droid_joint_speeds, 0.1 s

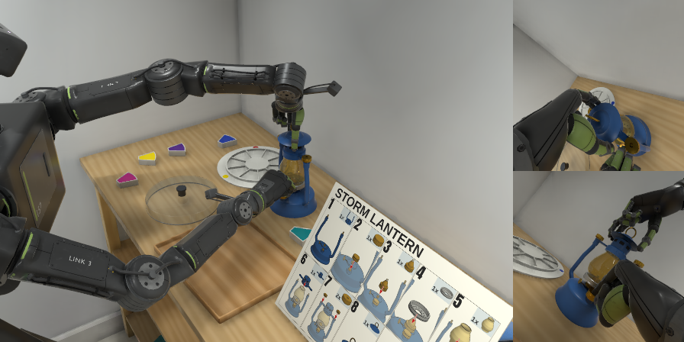R joints 56 -4 -66 57 -163 10 -149, 619 215 68, 46 52 -71, 48 53 70, 0, tips 21 44 81, 17 49 125, 6 44 74, -10 40 66, -22 38 60. L joints 101 9 -102 32 68 -104 101, 653 254 211, 0 0 -100, -10 -99 0, 79, tips 15 -2 125, 24 -95 126, 6 -96 126, -10 -40 66, -21 -39 60. Torso joints 362. Base. Camera 482 -962 870, 5 85 -53, 100 -7 -2

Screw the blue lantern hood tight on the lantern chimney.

[0.00, 0.00, 0.00, 0.00, 0.00, 0.00, 0.00, 1.00, 0.000, 0.000, 0.000, 0.000, 0.000, 0.000, 0.000, 0.000, 0.000, 0.000, 0.000, 0.000, 0.000, 0.000, 0.000, 0.15, 0.45, -0.17, 0.90, 0.17, 0.28, -0.13, 0.13, 0.001, 0.020, 0.007, 0.003, -0.028, 0.005, 0.000, -0.025, 0.000, 0.000, 0.000, 0.000, 0.000, 0.000, 0.000, 0.000, 0.000, 0.000, 0.00]
